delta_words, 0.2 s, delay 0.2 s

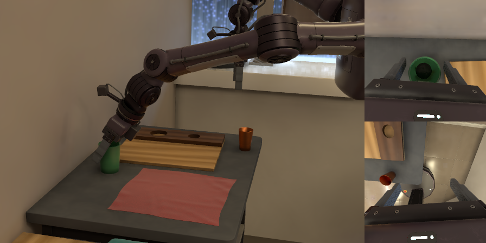R 181 372 1593, 0 100 0, 5 0 100, 110. L -190 492 1270, -50 85 16, 30 0 95, 83. Base. Camera 543, 1 30 95, 100 -2 0

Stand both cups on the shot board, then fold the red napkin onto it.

R right 0 tipaway 0 L down 4 tipaway 0
